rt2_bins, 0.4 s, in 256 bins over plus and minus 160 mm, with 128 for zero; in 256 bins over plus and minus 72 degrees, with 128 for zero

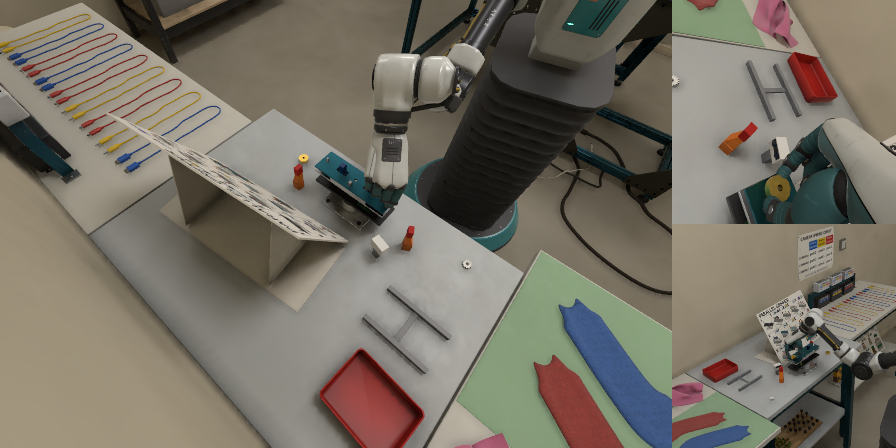R 660 -258 111, 0 -1 -100, 91 41 -1, 9, tips 17 30 124, 16 64 125, 7 44 65, -10 41 58, -21 39 53. Base. Camera 1039 -203 630, -45 -20 -87, -44 90 2

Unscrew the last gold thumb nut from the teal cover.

0 129 128 129 129 128 133 223 129 114 131 126 140 130 128 128 130 128 128 128 128 128 129 128 128 128
